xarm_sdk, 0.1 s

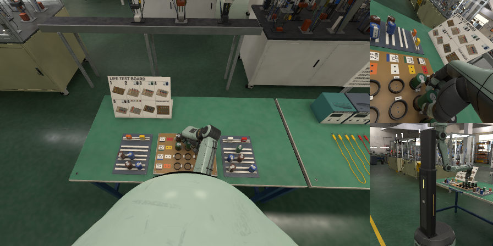R 571 -24 92, 0 0 -100, 70 71 0, 26, tips 20 33 148, 31 77 150, 8 78 150, -14 52 67. Base. Head 0 55. Camera 102 0 978, 57 0 -82, 0 -100 0
arm.set_servo_cartesian([570.7, -23.8, 92.4, -179.7, -0.1, 135.6])
arm.set_gripper_position(188)
arm.move_thumb(19.7, 32.8, 148.3)
arm.move_index(30.8, 77.0, 149.8)
arm.move_middle(7.6, 77.8, 150.1)
arm.move_ring(-13.7, 51.6, 67.3)
base.move(0.0, 0.0, 0.0)
head.move(0.0, 55.0)

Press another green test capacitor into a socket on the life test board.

arm.set_servo_cartesian([570.9, -23.8, 86.0, -179.9, 0.0, 135.6])
arm.set_gripper_position(81)
arm.move_thumb(21.3, 60.5, 139.3)
arm.move_index(28.7, 63.6, 145.0)
arm.move_middle(7.4, 62.7, 143.5)
arm.move_ring(-13.7, 50.9, 67.7)
